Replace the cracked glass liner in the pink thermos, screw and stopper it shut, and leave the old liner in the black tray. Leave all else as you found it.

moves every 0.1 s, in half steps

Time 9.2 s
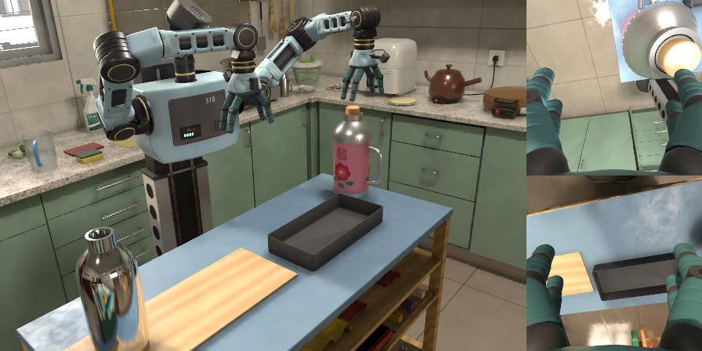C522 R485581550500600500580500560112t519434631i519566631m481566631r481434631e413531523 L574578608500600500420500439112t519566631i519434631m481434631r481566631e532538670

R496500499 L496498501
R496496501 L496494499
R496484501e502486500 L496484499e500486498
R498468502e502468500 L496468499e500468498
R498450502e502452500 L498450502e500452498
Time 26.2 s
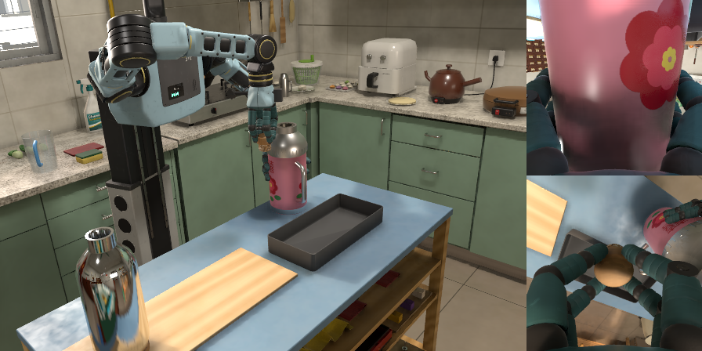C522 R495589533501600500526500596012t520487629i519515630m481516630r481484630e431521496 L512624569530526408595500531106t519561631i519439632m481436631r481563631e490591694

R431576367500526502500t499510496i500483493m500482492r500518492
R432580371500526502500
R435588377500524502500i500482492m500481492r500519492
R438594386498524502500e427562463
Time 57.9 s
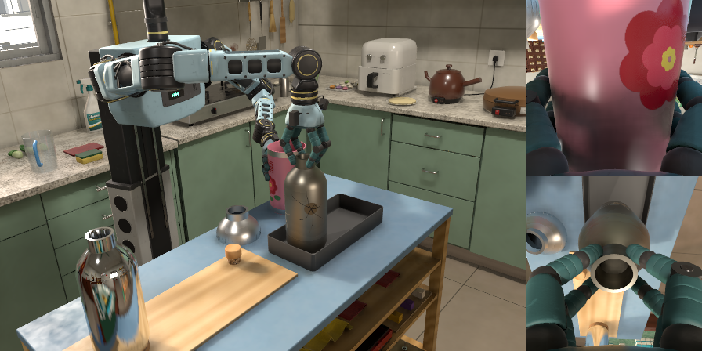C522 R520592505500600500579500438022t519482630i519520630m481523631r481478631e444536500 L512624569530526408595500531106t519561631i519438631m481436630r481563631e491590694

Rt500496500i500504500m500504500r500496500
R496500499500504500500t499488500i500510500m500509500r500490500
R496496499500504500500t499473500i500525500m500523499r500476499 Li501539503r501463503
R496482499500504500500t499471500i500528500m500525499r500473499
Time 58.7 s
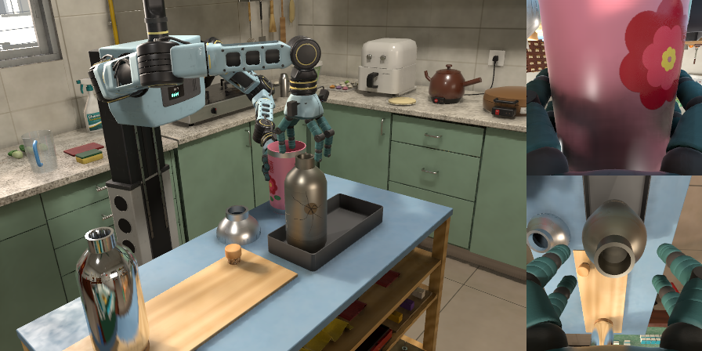C522 R520587504500600500576500435084t519450631i519549631m481550631r481450631e442533500 L512624569530526408595500531106t519561631i519438631m481436630r481563631e491590694

R428474439500530500500
R407480418500540500500e415490447
R393484405500546500500e401490447
R385488400500550502500
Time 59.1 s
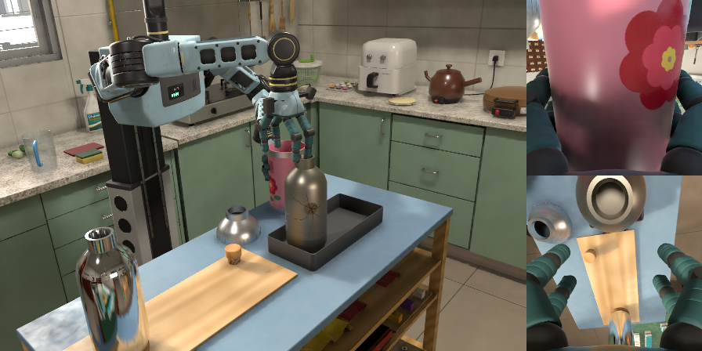C522 R507582492501600500561499421084t519450631i519550631m481551631r481449631e429531491 L512624569530526408595500531106t519561631i519438631m481436630r481563631e491590694

R381490400500552502500
R380492397502552502500
R378492395502552502500
R376492393500554502500
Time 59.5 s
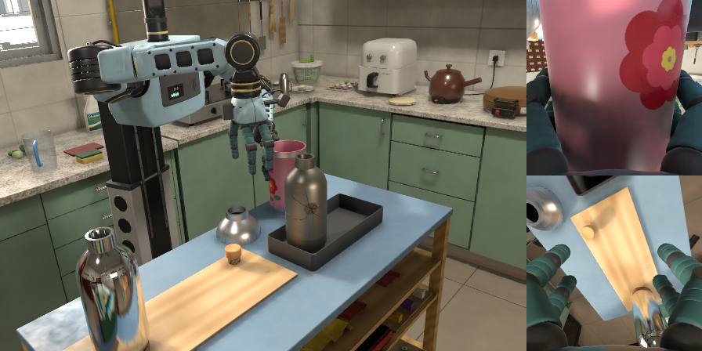C522 R488580475501600500535500406084t519450631i519550631m481551631r481449631e411533485 L512624569530526408595500531106t519561631i519438631m481436630r481563631e491590694

R376492393500554502500
R376492395500554502500
R376492393500554502500
R374494393500554502500
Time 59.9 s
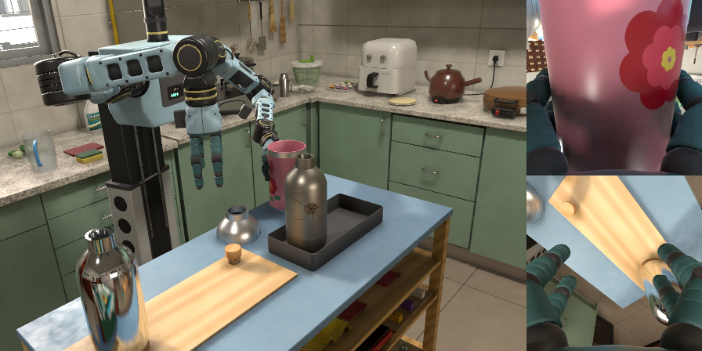C522 R468579457501600500505500400084t519450631i519550631m481551631r481449631e396537482 L512624569530526408595500531106t519561631i519438631m481436630r481563631e491590694

R374494393500554502500
R374494393500554502500
R374492393500554502500
R376492395497554504500e479500503
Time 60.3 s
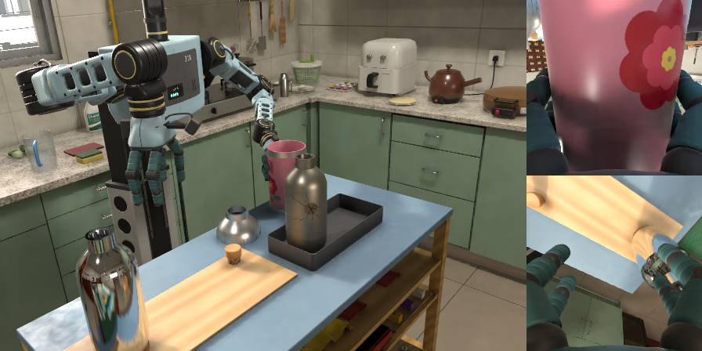C522 R450578441501600501478501402084t519450631i519550631m481551631r481449631e387541483 L512624569530526408595500531106t519561631i519438631m481436630r481563631e491590694

R380492397497554504500
R392494409498548502500
R411494428498538502500
R440496453498526502500
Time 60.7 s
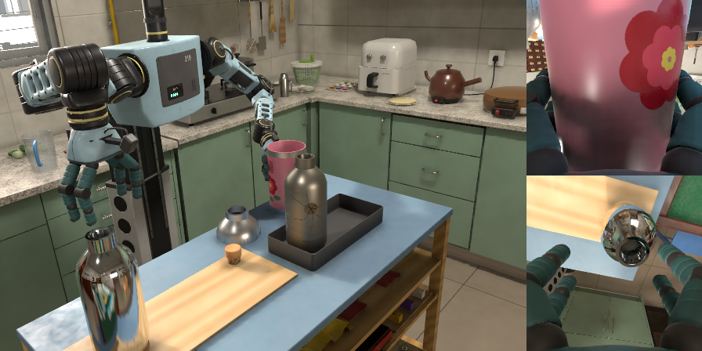C522 R430577422501600501449502414084t519450631i519550631m481551631r481449631e386540483 L512624569530526408595500531106t519561631i519438631m481436630r481563631e491590694

R467496475
hold
hold
hold
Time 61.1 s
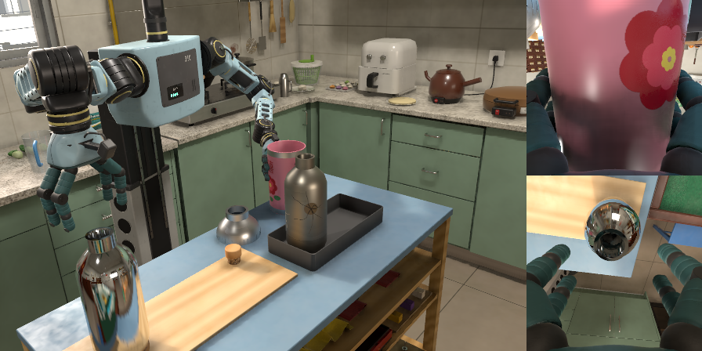C522 R426577419500600500444501417084t519450631i519550631m481551631r481449631e387539483 L512624569530526408595500531106t519561631i519438631m481436630r481563631e491590694

hold
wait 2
R501496504
hold
hold
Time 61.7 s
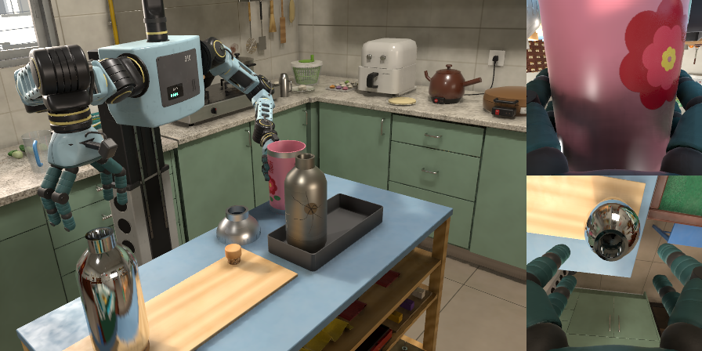C522 R426577419500600500444500417084t519450631i519550631m481551631r481449631e388539483 L512624569530526408595500531106t519561631i519438631m481436630r481563631e491590694

hold
R499498504
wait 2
R504524503t500513500i500488500m500488500r500512500
R508550503
R508568503t500512500i500488500m500489500r500511500
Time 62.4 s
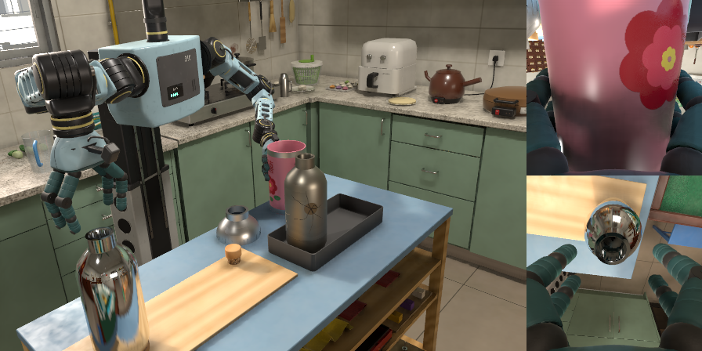C522 R427580419500600500444500417068t519459631i519543631m481543631r481457631e387540483 L512624569530526408595500531106t519561631i519438631m481436630r481563631e491590694

R506568503t500512500i500488500m500489500r500511500
R501550504t500512500i500488500m500488500r500512500
R499532504t500512500i500488500m500488500r500512500
R499514504t500512500i500488500m500488500r500512500
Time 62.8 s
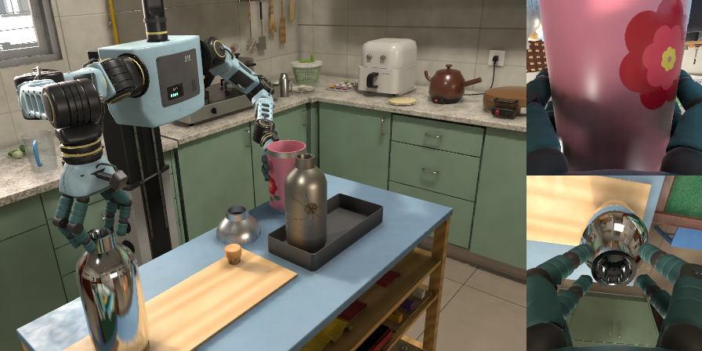C522 R428590419500600500444500417041t519473631i519530631m481531631r481469631e386543483 L512624569530526408595500531106t519561631i519438631m481436630r481563631e491590694

Rt500510500i500488500m500488500r500513500
Rt500499500i500495500m500492500r500506500
Rt500497500i500500499m500500499r500506500
Rt500507498i500492497m500491497r500508497
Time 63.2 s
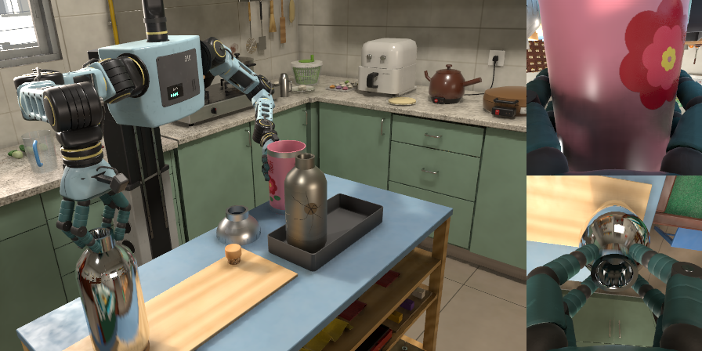C522 R428591419500600500444500417029t519478631i519522632m481524632r481477632e386543483 L512624569530526408595500531106t519561631i519438631m481436630r481563631e491590694

Rt500517495i500479492m500478492r500522492
Rt500519493i500473489m500472489r500527488
hold
R499482504t499517493i500473488m500471487r500528487
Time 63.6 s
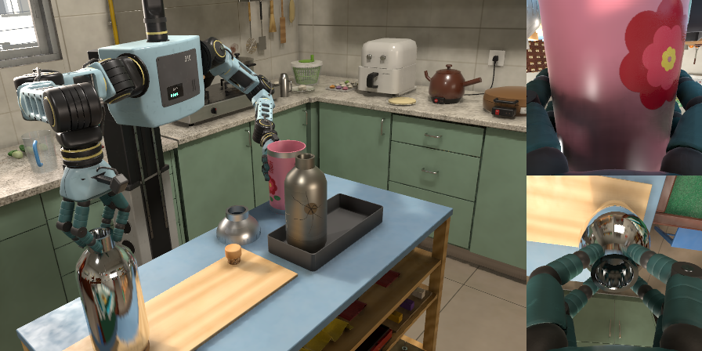C522 R428591419500600500444500417022t520482630i519520630m481522631r481480631e386543483 L512624569530526408595500531106t519561631i519438631m481436630r481563631e491590694

R499456504t499518492i500470485m500469485r500531484
R504430513t499520491i500467483m500466483r500534482
R512414528500496500500t499521491m500465482
R528408555500494500500r500534482
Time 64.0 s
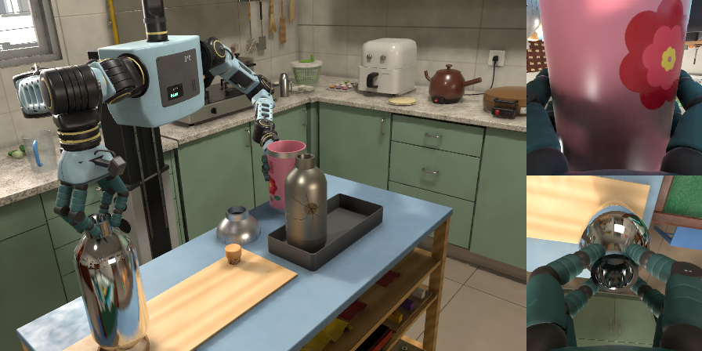C522 R428582420500600500444500417021t520482630i519519630m481522631r481480631e386542483 L512624569530526408595500531106t519561631i519438631m481436630r481563631e491590694

R543412581500490500500
R558420603500488500500
R565430619500486500500
R568438627502484502500t499520491r500533483
